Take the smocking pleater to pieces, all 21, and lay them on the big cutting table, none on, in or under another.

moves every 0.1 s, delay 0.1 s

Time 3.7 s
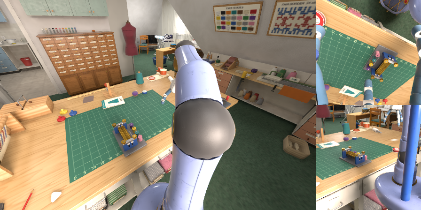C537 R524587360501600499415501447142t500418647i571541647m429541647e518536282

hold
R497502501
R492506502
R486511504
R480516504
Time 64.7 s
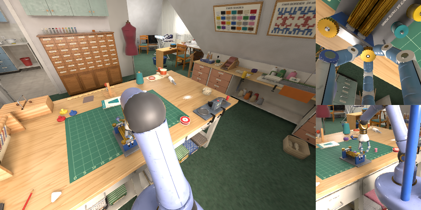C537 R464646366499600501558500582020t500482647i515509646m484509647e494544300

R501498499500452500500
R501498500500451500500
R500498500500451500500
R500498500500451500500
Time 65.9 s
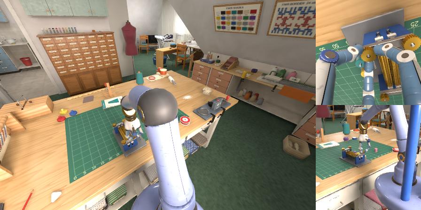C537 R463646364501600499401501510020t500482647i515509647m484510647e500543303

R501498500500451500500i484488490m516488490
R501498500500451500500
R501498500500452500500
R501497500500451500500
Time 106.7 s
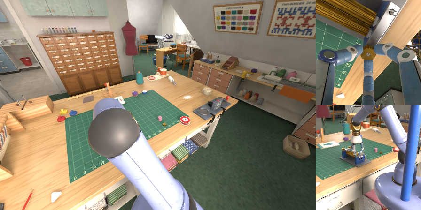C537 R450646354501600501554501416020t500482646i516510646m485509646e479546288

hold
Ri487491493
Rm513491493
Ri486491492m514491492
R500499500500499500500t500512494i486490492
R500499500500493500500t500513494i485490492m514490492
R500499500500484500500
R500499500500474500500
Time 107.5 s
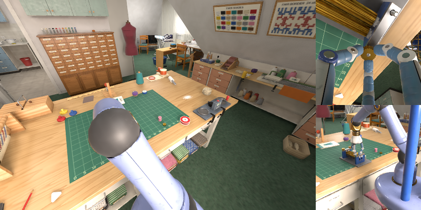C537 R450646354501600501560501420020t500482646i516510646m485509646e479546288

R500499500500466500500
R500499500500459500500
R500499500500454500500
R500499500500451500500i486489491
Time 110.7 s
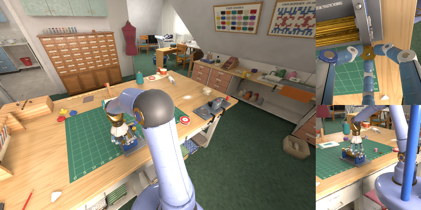C537 R450646353502600501510501401020t500482646i516509646m485509646e499544303

R500499500500462500500
R500499500500470500500
R500499500500479500500
R500499500500489501500
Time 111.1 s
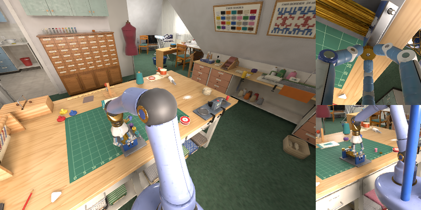C537 R450645354501600502558501419020t500482646i516509646m485509646e500544304

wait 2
Rt500510495i490491494m510492494
Rt500503498i497497498m503497498
Rt500499500i501500500m499500500
Rt500499500i501501500m499501500
Rt500498500i501501500m499501500
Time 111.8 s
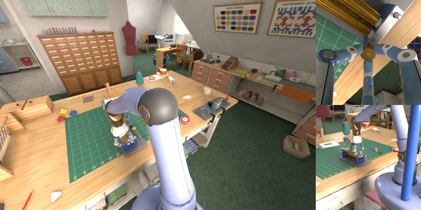C537 R450645354500600502563501422024t500480647i518510646m483510646e501544304

Rt500498500i502501500m498501500
Rt500495500i504502500m495502500
Ri504502500m495502500
Rm496502500
hold
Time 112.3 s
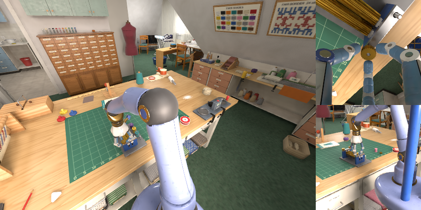C537 R450645354500600502563501422033t500475647i521512646m479512646e501544304

hold
R500500500
R500500500500501500500
R500500500500507500500
R500500500500515500500
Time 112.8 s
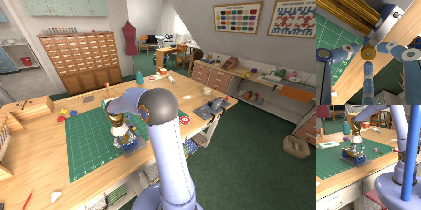C537 R450645354500600502560501420035t500475647i522513647m478512646e501544304

R500500500500525500500
R500500500500534500500
R500500500500542500500
R500499500499547500500
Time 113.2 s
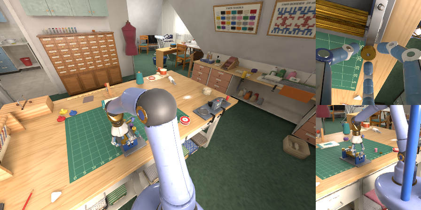C537 R450645353501600501515501401035t500475647i522513647m478512646e499544303

R500499500499549500500
R500500501500549499500
R501500500500550499500
R501500500500550500500
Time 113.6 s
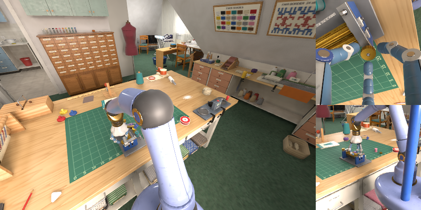C537 R449645353502600500446501416035t500475647i522513647m478512646e497543302

R500500500500551500500
R500500500500550500500
R500499500500550500500
R500499500500550500500
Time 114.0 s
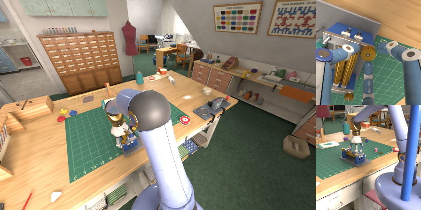C537 R448645353501600499403500475035t500475647i522513647m478512646e495543300

R500500500500550500500
R500500500500550500500e492500494
R500499500500550500500
R500499500500550500500
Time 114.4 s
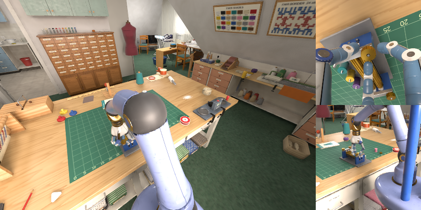C537 R447645354500600499412500548035t500475647i522513647m478512646e492543298

R501500501500550500500
R500500500500550500500
R500500499500550500500
R500500500500550500500
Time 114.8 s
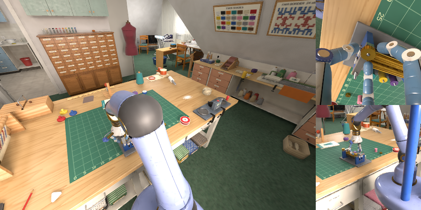C537 R448645355499600499468501595035t500475647i522513647m478512646e491543296

R500500500500550500500
R500500500500550500500
R500500500500550500500
R500500500500550500500
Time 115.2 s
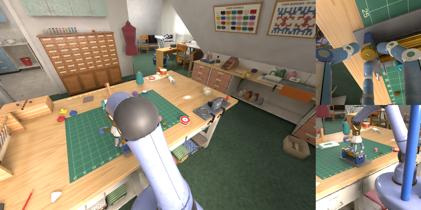C537 R449645356499600500541501591035t500475647i522513647m478512646e488544295

R500500500500549500500
R500500500500549500500
R500500500500550500500
R500500500500550500500
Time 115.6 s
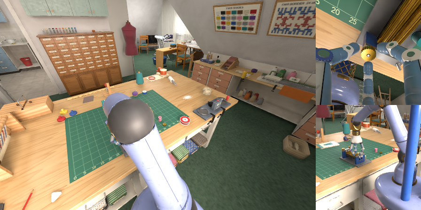C537 R450645356499600501592501540035t500475647i522513647m478512646e486544293

R500500500500550500500
R500500500500550500500
R500499500500550499500
R500499500500549499500e489503492
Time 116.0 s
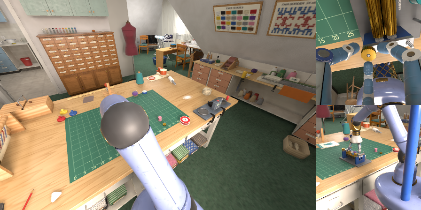C537 R450645355500600501595500468035t500475647i522513647m478512646e483545291

R500500500501544500500
R500500500501539500500
R501500500500530500500
R500500500500521500500
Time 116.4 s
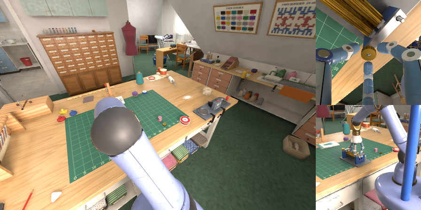C537 R450645354501600502562501421035t500475647i522513647m478512646e479546288

R500500500500511500500
hold
hold
Rt500503500i498499500m502499500
Rt500505500i496498500m504498500
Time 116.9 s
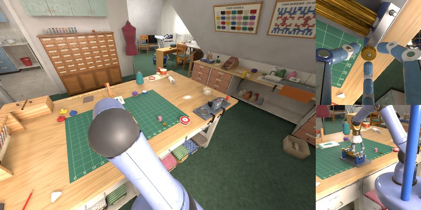C537 R450645354501600501554501416034t500475647i522512647m478512646e479546288

Ri496498500
Rt500505500i496498500m504498500
Rt500505500i496498500m504498500
Rt500505500i496498500m504498500
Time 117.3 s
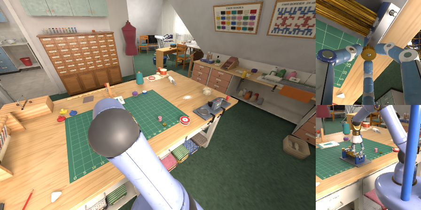C537 R450645354501600501554501416025t500480647i518510647m482510646e479546288

Rt500499500i498499500m500501500
Rt500504498i494496497m506497497
Rt500510495i488493493m512493494
Rt500512495i486492492m514492493
Rt500509496i489494494m511494495
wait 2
R500500500500493500500
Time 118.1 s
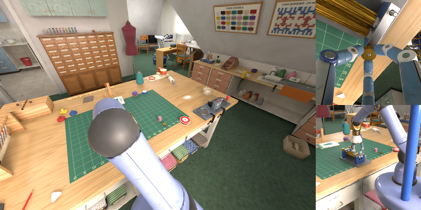C537 R450645354501600501554501416021t500483646i516510646m483510646e479546288

R500500500500484500500
R500499500500474500500
R500499500500466500500
R500499500500458500500t500509496i489492494m511494494
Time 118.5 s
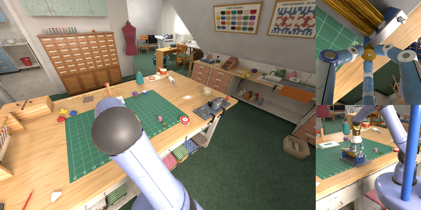C537 R450645354500600502580501440021t500483646i516510646m483509646e481546289

R500499500500453500500t500510495i488491493m513493493
R500499500500451500500t500511494i486490492m515492492
R500499500500450500500t500512494
R501499500500450500500
